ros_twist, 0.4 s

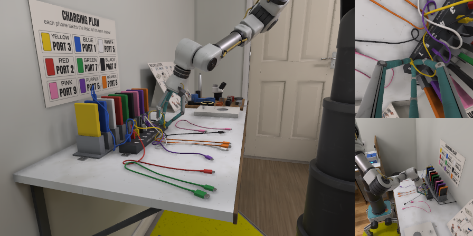R 543 -267 42, 40 -10 -91, 92 4 40, 7, tips 0 -17 201, 6 3 200, -6 3 200. Base. Camera 214 562 286, 30 -92 -25, -95 -30 -2

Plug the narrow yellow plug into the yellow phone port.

twist: {linear: {x: -0.008, y: 0.001, z: 0.003}, angular: {x: 0.00, y: 0.00, z: 0.00}}
gripper: {position: 0.000}
thumb: {thumb_x: 0.000, thumb_y: 0.019, thumb_z: -0.008}
index: {index_x: -0.014, index_y: -0.007, index_z: -0.010}
middle: {middle_x: 0.012, middle_y: -0.009, middle_z: -0.010}
cmd_vel: {linear: {x: 0.000, y: 0.000}, angular: {z: 0.000}}
